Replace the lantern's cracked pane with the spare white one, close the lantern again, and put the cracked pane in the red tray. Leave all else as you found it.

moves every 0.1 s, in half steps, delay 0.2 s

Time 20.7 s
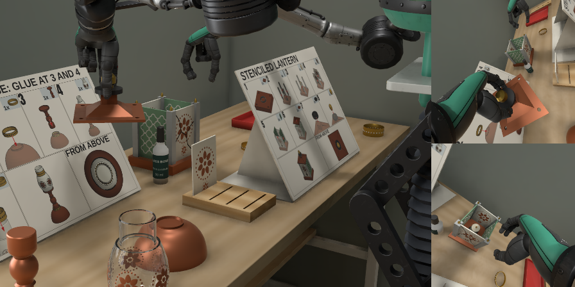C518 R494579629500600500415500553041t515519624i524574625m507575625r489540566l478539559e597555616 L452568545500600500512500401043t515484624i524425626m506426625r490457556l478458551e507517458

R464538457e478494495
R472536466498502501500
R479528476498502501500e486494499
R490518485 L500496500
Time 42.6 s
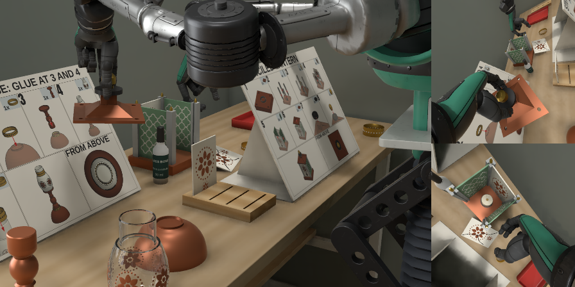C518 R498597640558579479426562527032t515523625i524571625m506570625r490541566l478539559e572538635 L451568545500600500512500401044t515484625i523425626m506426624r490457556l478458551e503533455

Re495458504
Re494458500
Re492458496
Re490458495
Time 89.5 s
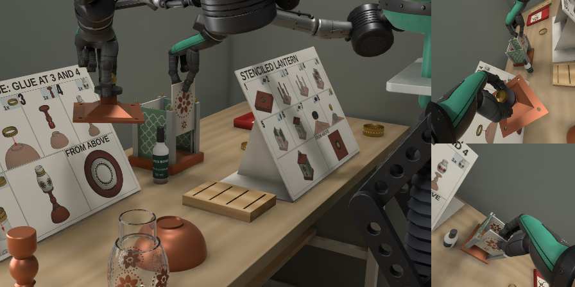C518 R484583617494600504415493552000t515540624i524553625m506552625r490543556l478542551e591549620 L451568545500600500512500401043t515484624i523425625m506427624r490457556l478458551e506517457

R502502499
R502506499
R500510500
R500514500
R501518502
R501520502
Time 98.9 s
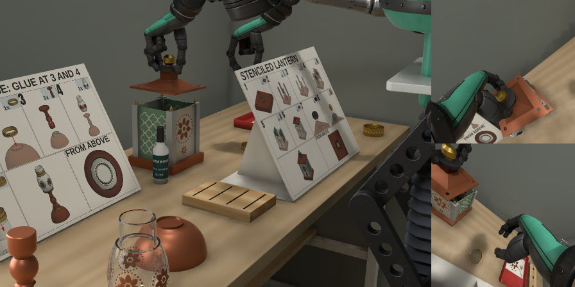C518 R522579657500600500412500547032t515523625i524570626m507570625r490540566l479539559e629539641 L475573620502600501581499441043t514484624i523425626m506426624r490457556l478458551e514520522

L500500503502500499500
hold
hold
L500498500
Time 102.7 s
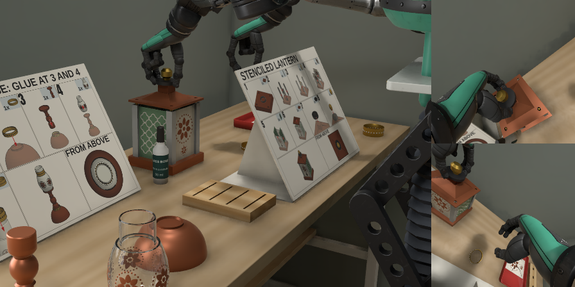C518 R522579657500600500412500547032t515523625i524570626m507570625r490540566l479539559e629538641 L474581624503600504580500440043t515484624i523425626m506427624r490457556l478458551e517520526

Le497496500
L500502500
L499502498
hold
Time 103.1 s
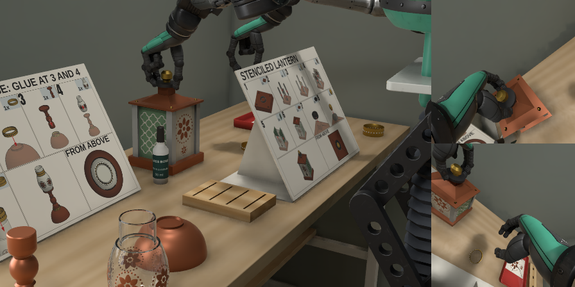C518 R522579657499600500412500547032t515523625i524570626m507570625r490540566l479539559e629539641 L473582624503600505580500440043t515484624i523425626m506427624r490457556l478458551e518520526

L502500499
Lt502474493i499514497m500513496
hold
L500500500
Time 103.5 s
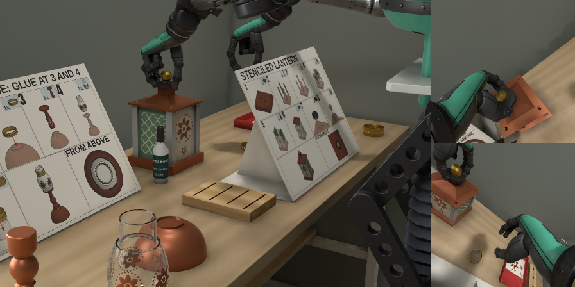C518 R522579657499600500412500547032t515523625i524570626m507570625r490540566l479540559e629539641 L473583624503600505580500440040t515482624i523426625m506428624r490457556l478458551e517520526

hold
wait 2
L500502500500502500500
hold
L500504500
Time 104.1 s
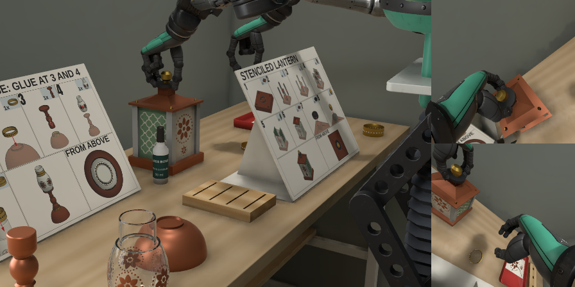C518 R522579657499600500412500547032t515523625i524570626m507570625r490540566l479540559e629539641 L473583624503600505580500440040t515482624i523426625m506428624r490457556l478458551e517520526

L499506498
Lt502473493m500513496
L499506498
L500506500
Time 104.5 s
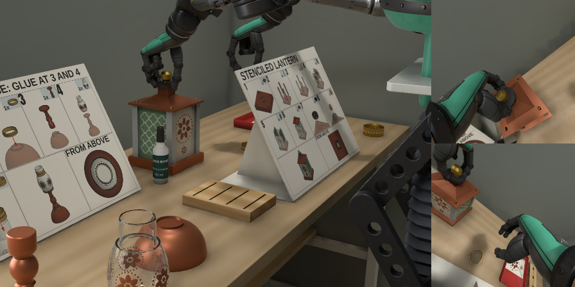C518 R523579657499600500412500547032t515523625i524570626m507570625r490540566l478540559e629539641 L473583623503600505580501440037t515480624i523427625m506430624r490457556l478458551e518520526

L500506500i499514497m499512497
hold
hold
hold
hold
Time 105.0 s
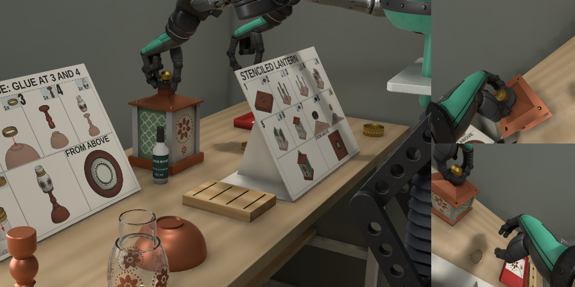C518 R523579657499600500412500547032t515523625i524570626m507570625r490540566l479540559e629539641 L473583624503600505580501440036t514480624i523428625m506431624r490457556l478458551e518520526

Lt502487498i499507499m500506499
L502502499t500499500i500500501m500501500
Lt500501500i500499500m500499500
L500500500t500501500i500499500m500498500
Lt500501500i500498500m500498500
Lt500502500i500497500m500498500
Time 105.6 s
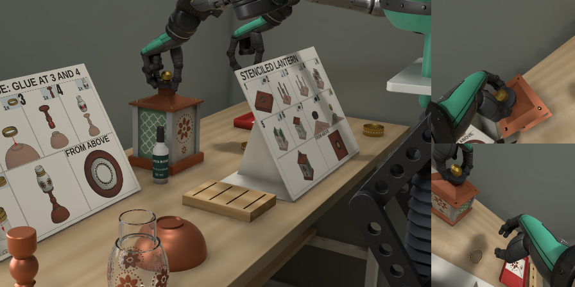C518 R523579657499600500412500547032t515523625i524570626m507570625r490540566l479540559e629539641 L473583623503600505580500440039t514482624i523426626m506429625r490457556l478458551e517520526

Lt501508500i500492500m500491500r500501504l500501503
Lt501512500i500487499m500486500r500502506l501502505
Lt501515500i500484499m500482500r500502507l501502505
Lt500511500i500489500m500487500r500501505l500501505
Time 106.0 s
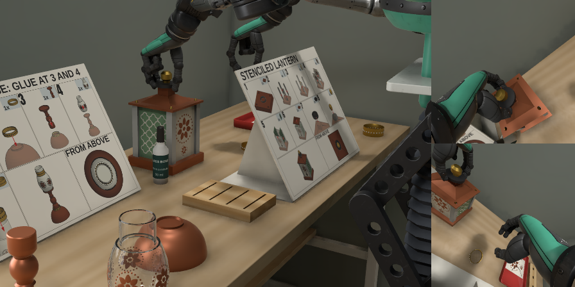C518 R523579657499600500412500547032t515523625i524570626m507570625r490540566l479540559e629539641 L473583623503600504580500440047t514485624i524422626m506425625r490457557l478459551e518520526

Li500494500r500501504l500500504
Rt500497500i500503500m500503500 L500494500t500501500i500501500m501500500
Rt500492500i500509500m500509500 L500482500t500504500i500496500m500495500
Rt500487500i500513500m500514500 L500468500t501509500i500492501m500490501
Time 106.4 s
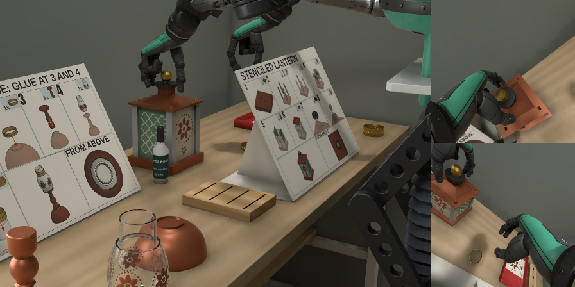C518 R522579657499600500412500547032t515523625i524570626m507570625r490540566l479540559e629539641 L473583624503600505580500440079t515500624i524406625m506407625r490460565l479461558e518520526

Rt500484500i500516500m500516500 L500452500t501510499i500490499m500490500
Rt500482500i500517500m500517500 L499442498i500495499m500494500
Rt500482499i500517499m500517500 L499440498
Rt500485499i500510500m500514500 L502448493i500499500
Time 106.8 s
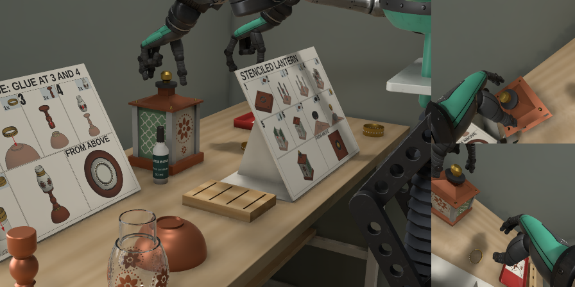C518 R522579657499600500412500547059t515510625i524585626m507585625r490540566l479540559e629539641 L473578624503600505580500440096t515509624i524398625m506398626r490460566l479461559e516518525

L503458482498498501500e478480477
Ri500503500 L502468465496496501500
R500498500i500503499 L502472443494494502500
L502474428494492502500
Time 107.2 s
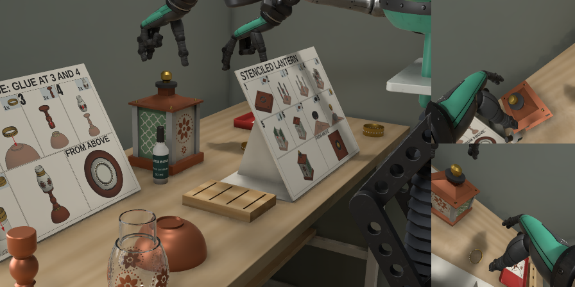C518 R523579657499600500412500547096t515491624i524601626m507603625r490540566l479540559e629539641 L473567622502600505580501440096t515511623i524396625m506396625r490460566l479461559e512514522

L502480422496492501500
L501484423496494501500
L499486430497494500500
L497488434497494500500e482492439
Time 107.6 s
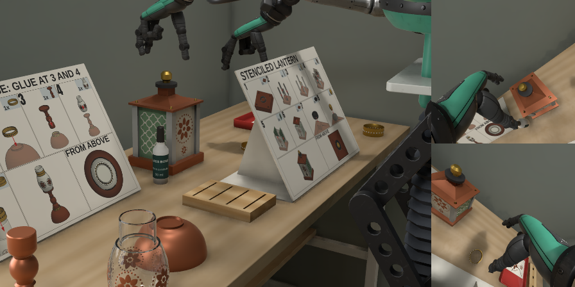C518 R522579657499600500412500547096t515489623i524603625m507604625r490540566l479540559e629539641 L474562609500600502583501444096t515511623i524396625m506396625r490460566l479461559e506513509

L496492436499494498500
L494492434499496498500
L494494434499496498500
L493492436499496498500
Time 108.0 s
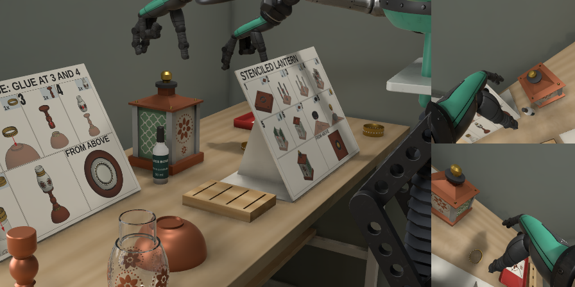C518 R522578657499600500412500547096t515489623i524603625m507604625r490540566l479540559e629538641 L473559595499600501585501448096t515511623i524396625m506396625r490460566l479461559e502512496

L491492434500496500500
L490492435500496500500
L490496438499496498500e499490443
L490498445499496498500
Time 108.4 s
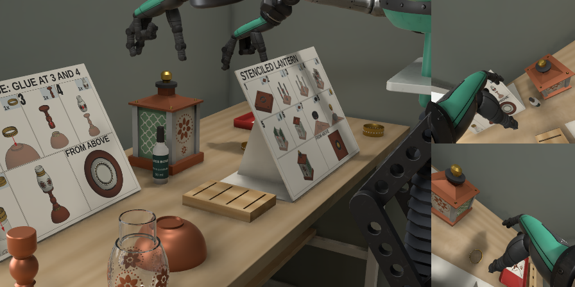C518 R522579657499600500412500547096t515489623i524603625m507604625r490540566l479540559e629539641 L472558582500600501587501450096t515511623i524396625m506396625r490460566l479461559e501512484

L492498457
L494498471
hold
hold
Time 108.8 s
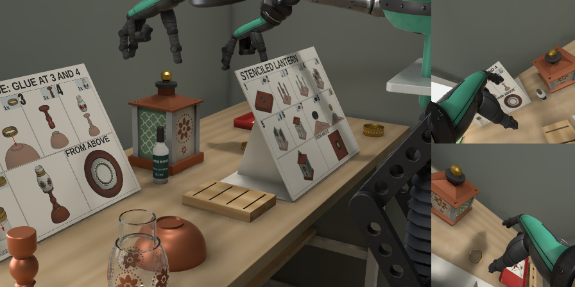C518 R522579657499600500412500547096t515489623i524603625m507604625r490540566l479540559e629539641 L470557570500600501588500452096t515511623i524396625m506396625r490460566l479461559e501511472

hold
hold
hold
hold
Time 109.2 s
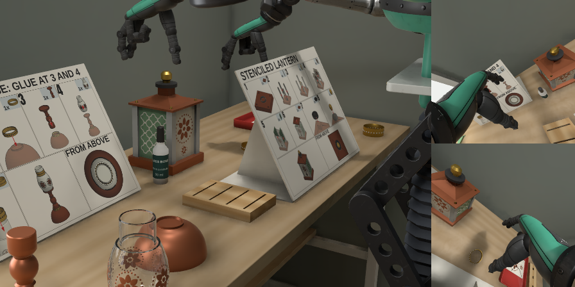C518 R522579657499600500412500547096t515489623i524603625m507604625r490540566l479540559e629539641 L470557569500600500588500452096t515511623i524396625m506396625r490460566l479461559e501511472

hold
hold
hold
hold
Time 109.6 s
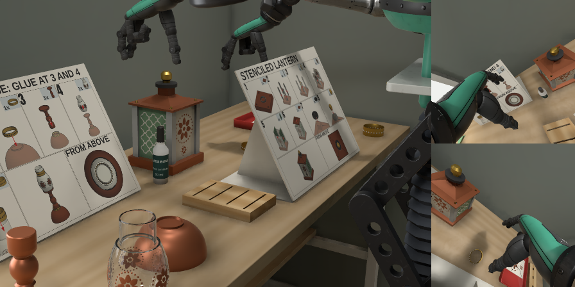C518 R522579657499600500412500547096t515489623i524603625m507604625r490540566l479540559e629539641 L470557569500600500588500452096t515511623i524396625m506396625r490460566l479461559e501511472

hold
hold
hold
hold
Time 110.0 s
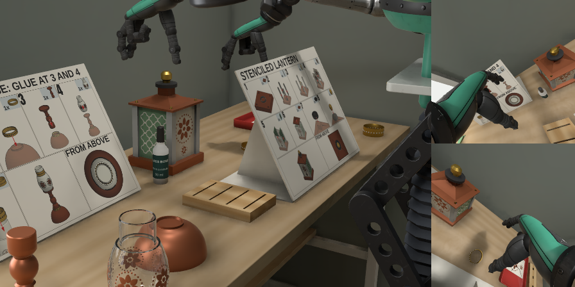C518 R522579657499600500412500547096t515489623i524603625m507604625r490540566l479540559e629539641 L470557569500600500588500452096t515511623i524396625m506396625r490460566l479461559e501511472

done
